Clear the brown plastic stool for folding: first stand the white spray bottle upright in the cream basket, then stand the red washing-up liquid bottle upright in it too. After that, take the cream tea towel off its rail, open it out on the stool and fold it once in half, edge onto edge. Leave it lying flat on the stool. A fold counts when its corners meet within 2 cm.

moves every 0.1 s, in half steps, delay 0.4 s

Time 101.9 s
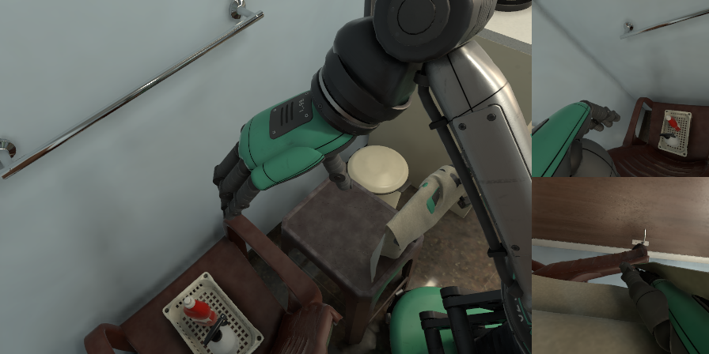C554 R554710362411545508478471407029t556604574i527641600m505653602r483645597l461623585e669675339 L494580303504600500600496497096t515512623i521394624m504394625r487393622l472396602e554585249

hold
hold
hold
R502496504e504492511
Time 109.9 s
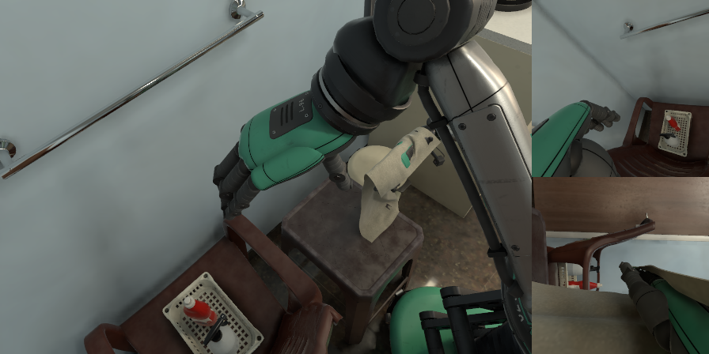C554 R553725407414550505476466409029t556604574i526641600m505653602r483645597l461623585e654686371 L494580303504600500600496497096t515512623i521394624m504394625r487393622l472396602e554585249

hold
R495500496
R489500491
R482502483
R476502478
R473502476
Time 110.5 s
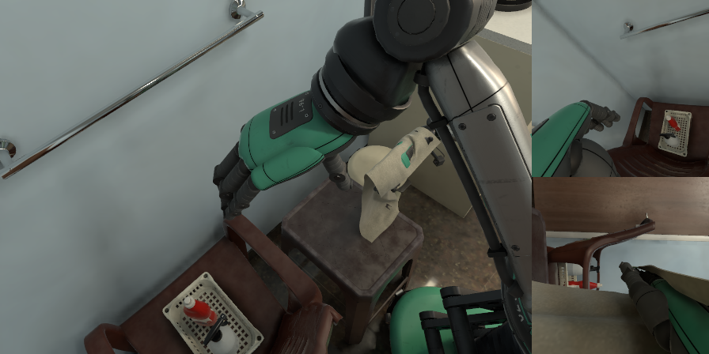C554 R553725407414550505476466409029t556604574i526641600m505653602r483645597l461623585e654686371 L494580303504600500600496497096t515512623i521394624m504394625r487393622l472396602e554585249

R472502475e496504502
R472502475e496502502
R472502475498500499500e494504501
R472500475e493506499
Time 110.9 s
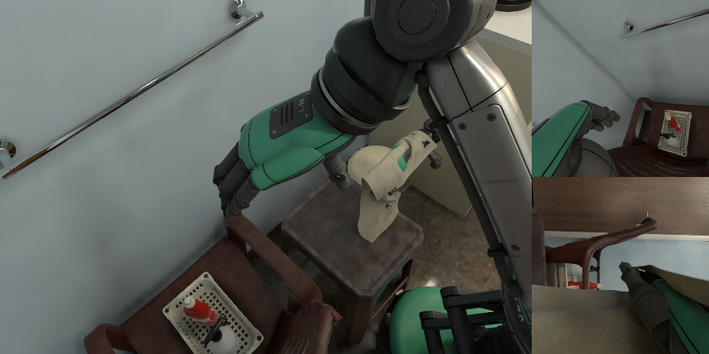C554 R550725404414550505475466409029t556604574i526641600m505653602r483645597l461623585e653687371 L494580303504600500600496497096t515512623i521394624m504394625r487393622l472396602e554585249

R474502474e493508499
R474502474e493508499
R473502473e492508501
R472500475498500499500e492506504
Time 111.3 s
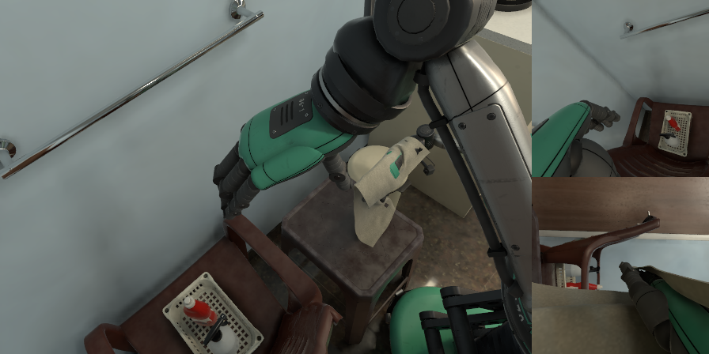C554 R543726399414551505475466409029t556604574i526641600m505653602r483645597l461623585e652688371 L494579303504600500600496497096t515512623i521394624m504394625r487393622l472396602e554585249

R473500473e492506504
R474502474e490506503
R475502477e490508503
R479500481e493506502
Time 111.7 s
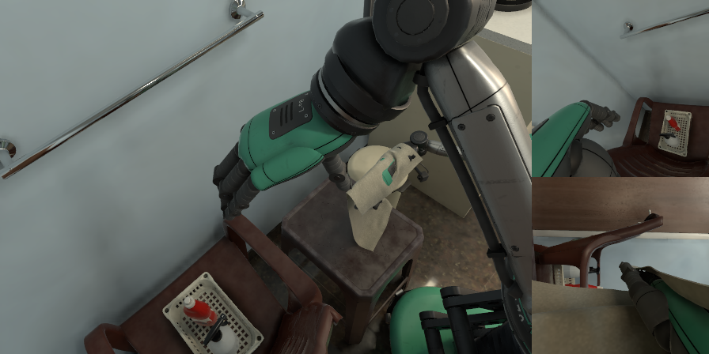C554 R538727394414551504475466409029t556604574i526641600m505653602r483645597l461623585e650690371 L494580303504600500600496497096t515512623i521394624m504394625r487393622l472396602e554585249

R487500487e496504502 L500500500
R493498492
hold
hold
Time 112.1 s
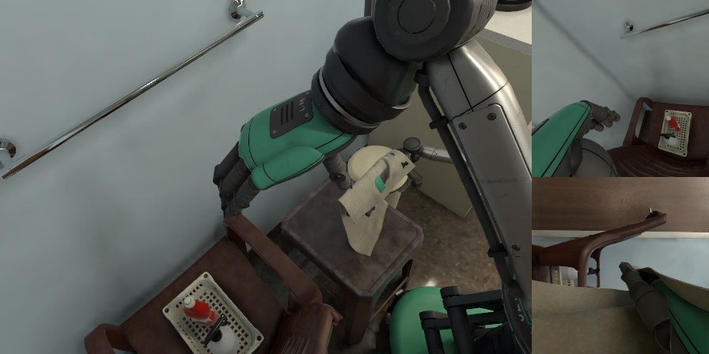C554 R531727388414551504475466409029t556604574i526641600m505653602r483645597l461623585e648691372 L494580303504600500600496497096t515512623i521394624m504394625r487393622l472396602e554585249

hold
hold
hold
hold
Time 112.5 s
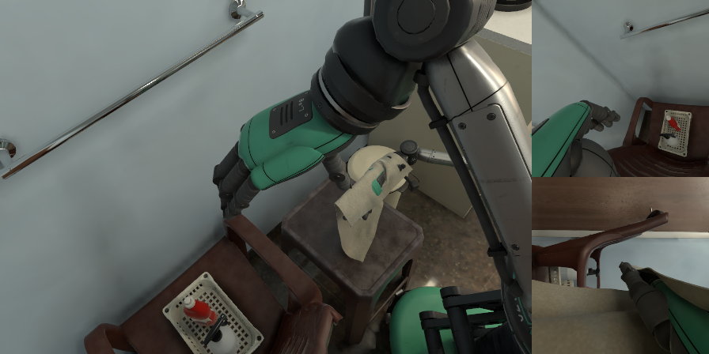C554 R530727387414551504475466409029t556604574i526641600m505653602r483645597l461623585e648692372 L494579303504600500600496497096t515512623i521394624m504394625r487393622l472396602e554585249

hold
hold
hold
R500498500
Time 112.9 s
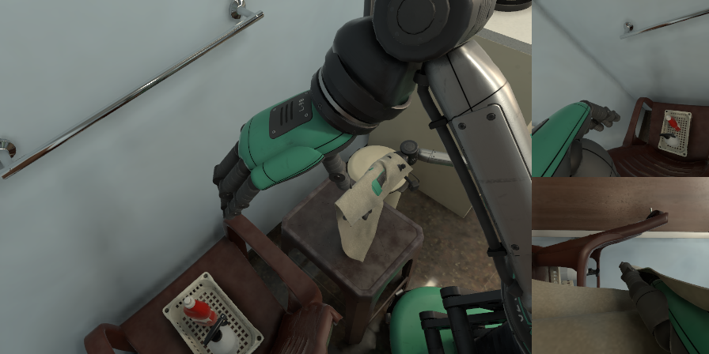C554 R530727387414551504475466409029t556604574i526641600m505653602r483645597l461623585e648692372 L494579303504600500600496497096t515512623i521394624m504394625r487393622l472396602e554585249

R499490502
R495480503502500501500
R491468505505500504500
R488458506506500505500
R486452504508500503500
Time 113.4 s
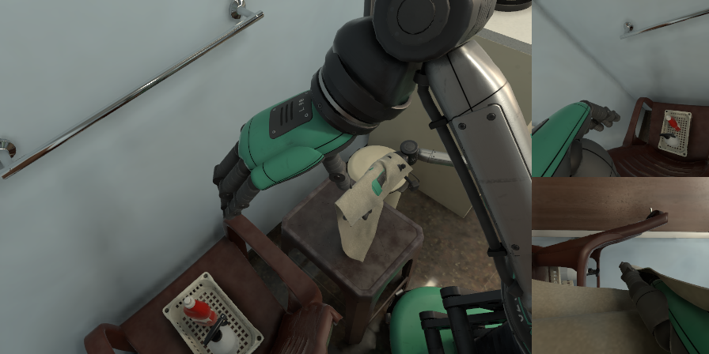C554 R530727387414551504475466409029t556604574i526641600m505653602r483645597l461623585e648692372 L494579303504600500600496497096t515512623i521394624m504394625r487393622l472396602e554585249

R488452506508500503500e501486518
R491452505506500505500e502486517
R495452503506500505500
R495452503508498503500
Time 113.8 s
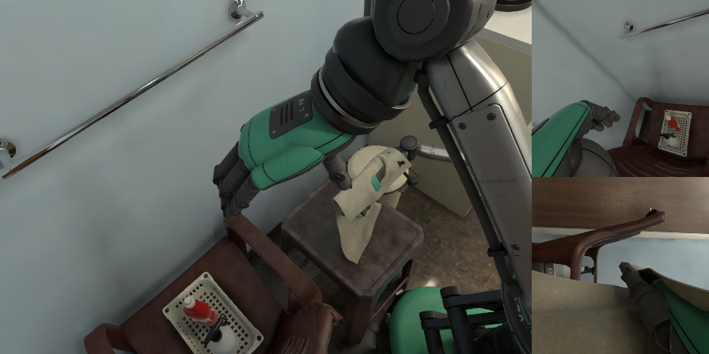C554 R528721388413550505476468409029t556604574i526641600m505653602r483645597l461623585e648691374 L494579303504600500600496497096t515512623i521394624m504394625r487393622l472396602e554585249

R493454502508498503500
R495464503505500504500
R499476502503500502500
R509486492
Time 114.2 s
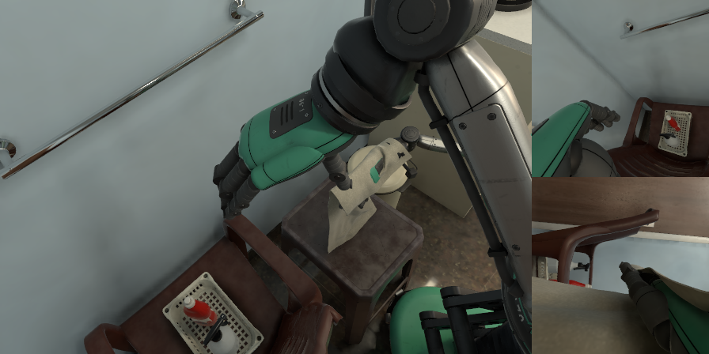C554 R526710390412547508477472407029t556604574i526641600m505653602r483645597l461623585e648688378 L494580303504600500600496497096t515512623i521394624m504394625r487393622l472396602e554585249

R521494483
R535500472e535490466
R546502465e543486455
R551502459e547482448
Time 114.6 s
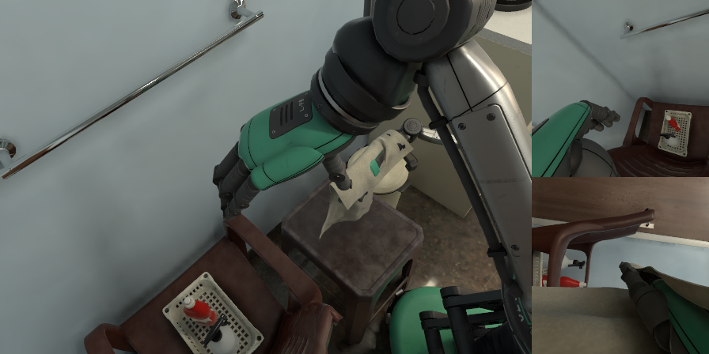C554 R525703390411545509478475406029t556604574i526641600m505653602r483645597l461623585e649687378 L494579303504600500600496497096t515512623i521394624m504394625r487393622l472396602e554585249

R552500460e545482444
R551500459e542480441
R550502460e537478440
R550502460e537472437
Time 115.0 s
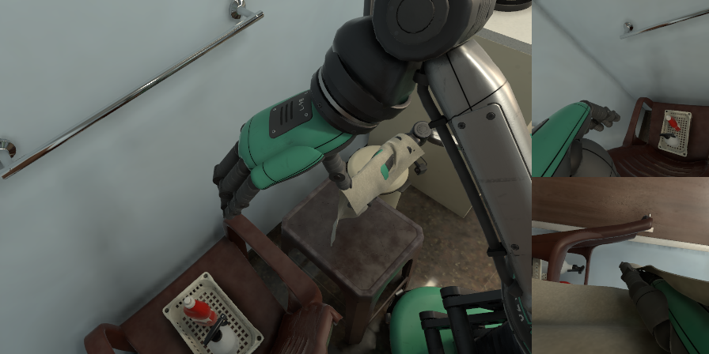C554 R533703384411545509478475406029t556604574i526641600m505653602r483645597l461623585e657684369 L494579303504600500600496497096t515512623i521394624m504394625r487393622l472396602e554585249

R550502460e533472437
R542500467e525474446
R529500477500500500500e518478461
R514500488
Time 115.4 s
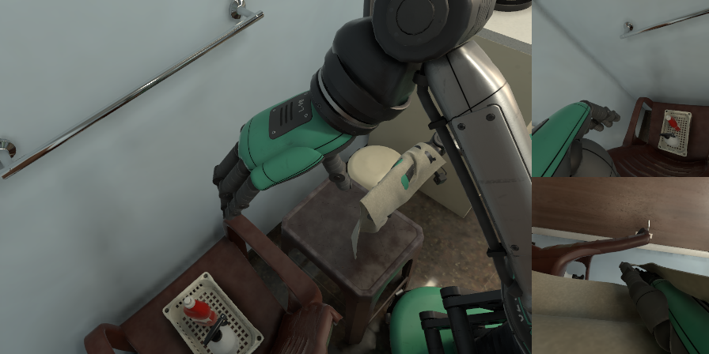C554 R543703375411545509477475406029t556604574i526641600m505653602r483645597l461623585e665679356 L494579303504600500600496497096t515512623i521394624m504394625r487393622l472396602e554585249

hold
hold
hold
hold
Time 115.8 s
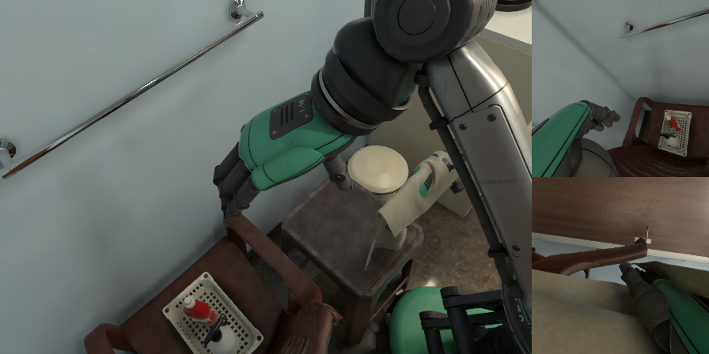C554 R551704369411545510477475406029t556604574i526641600m505653602r483645597l461623585e669675347 L494579303504600500600496497096t515512623i521394624m504394625r487393622l472396602e554585249

hold
hold
hold
hold
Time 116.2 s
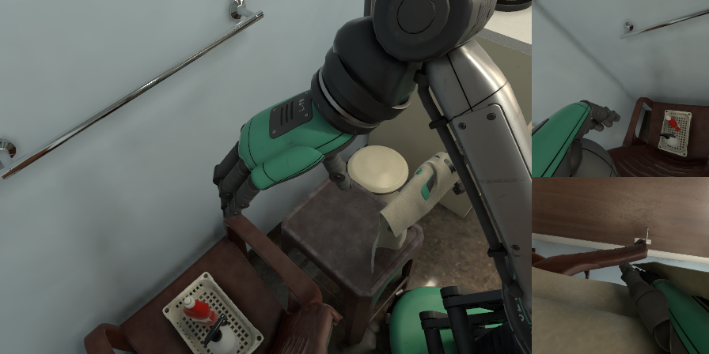C554 R551704369411545509478475406029t556604574i526641600m505653602r483645597l461623585e669675347 L494580303504600500600496497096t515512623i521394624m504394625r487393622l472396602e554585249

hold
hold
hold
hold
